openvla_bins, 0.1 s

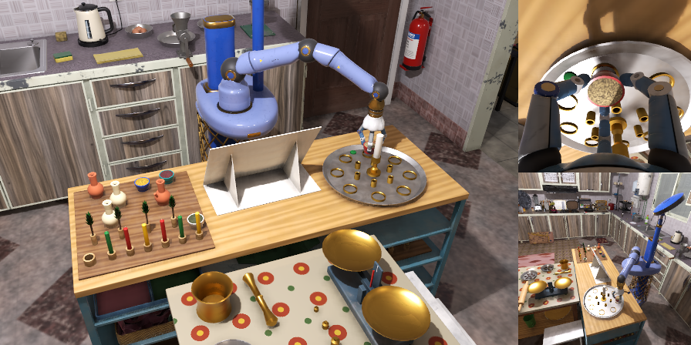R 468 -115 2059, 0 81 59, 69 43 -58, 51, tips 0 -32 146, 28 17 146, -30 17 146. Base. Camera 1176, 0 -81 -59

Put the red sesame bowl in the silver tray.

128 129 129 128 128 128 65 128 128 128 128 128 128 128 128 128 128 128 128
